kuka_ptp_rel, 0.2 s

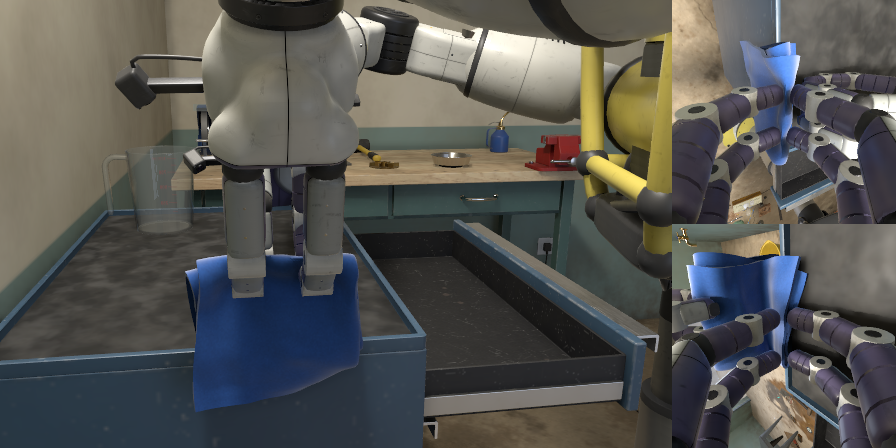R joints 104 4 -100 86 136 -43 137, 556 333 1014, -23 69 -69, 20 -66 -73, 7, tips 29 -16 234, 29 17 235, -29 17 235, -29 -17 234. L joints 124 78 -103 120 -61 80 -29, 543 420 1072, 13 -43 -89, 28 -85 45, 3, tips 29 17 234, 29 -12 232, -29 -14 233, -29 15 233. Torso joints 566. Camera 404 945 1242, 16 -96 -24, -99 -16 0

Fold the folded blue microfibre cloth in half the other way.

R: PTP_REL {A1 -0.89, A2 -0.74, A3 0.53, A4 -1.85, A5 0.26, A6 -0.27, A7 -0.32}
R: GRIP(7.9)
L: PTP_REL {A1 -0.33, A2 1.13, A3 0.09, A4 0.40, A5 0.14, A6 -1.19, A7 -0.45}
L: GRIP(0.0)
